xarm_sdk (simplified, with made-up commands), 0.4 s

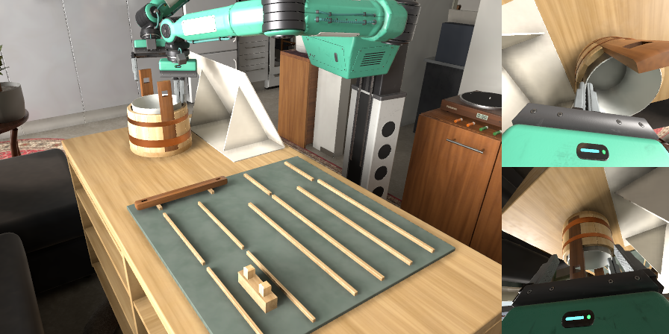R 700 -160 195, 11 51 -85, -98 20 0, 110. L 657 -7 155, 3 -1 -100, 95 -32 3, 2. Base. Camera 953 1207 541, -36 -81 -45, -91 41 0
right.set_servo_cartesian([699.6, -159.5, 195.4, -179.9, 31.3, -101.6])
right.set_gripper_position(849)
left.set_servo_cartesian([656.5, -7.2, 155.4, 178.2, 0.0, 71.4])
left.set_gripper_position(17)
base.move(0.0, 0.0, 0.0)

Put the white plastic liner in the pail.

right.set_servo_cartesian([699.5, -159.3, 195.4, -179.8, 31.3, -101.5])
left.set_servo_cartesian([655.0, -5.1, 147.7, 178.1, 0.0, 71.4])
left.set_gripper_position(0)
base.move(0.1, 0.0, 0.0)
